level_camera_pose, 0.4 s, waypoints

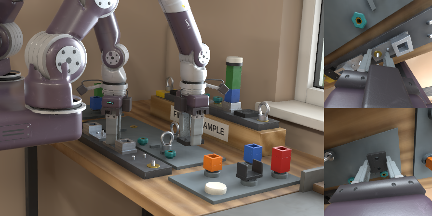R 90 393 1396, 0 100 0, 47 0 -88, 47. L -118 407 1421, 0 100 0, -11 0 -99, 37. Base. Camera 448, 1 22 98, 100 -4 0
R523598599500600500547500412047 L470602605500600500489500401037 B500500500

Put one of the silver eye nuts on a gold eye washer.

R507597589500600500551500414037
